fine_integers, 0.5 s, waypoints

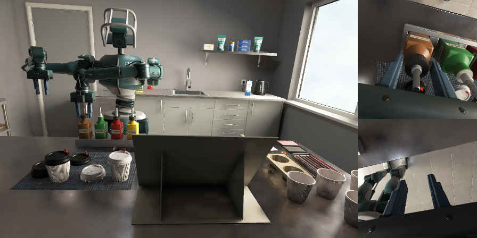R 278 -379 263, 0 0 -100, 1 -100 0, 36. L 364 -130 164, 0 0 -100, -1 100 0, 47. Base. Camera 1457 290 467, -96 7 -27, 6 100 5
27843,-37929,26262,31405,130,-55,3570,36398,-13042,16378,-102,31386,13,4698,0,0,0

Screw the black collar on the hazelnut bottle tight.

27842,-37916,26227,31407,131,-48,3570,36392,-13048,16382,-16530,26672,28,4698,-1,23,1
